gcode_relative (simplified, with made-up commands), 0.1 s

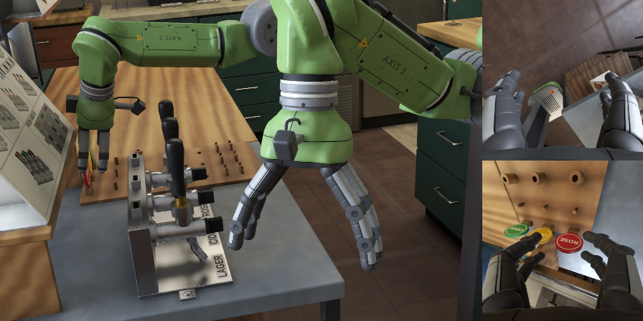R 697 -219 94, 23 -36 -90, 0 93 -37, 63, tips 19 -40 147, 18 40 146, -18 39 146, -18 -39 147. L 423 360 168, 11 16 -98, 84 -54 0, 126, tips 18 74 147, 18 -74 147, -18 -74 147, -18 74 147. Base. Camera 565 905 501, -13 -92 -38, -98 17 -7

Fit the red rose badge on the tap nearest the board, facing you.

T1 G91 G1 X0.2 Y0.3 Z0.0 A0.0 B0.0 C0.0 S63.6
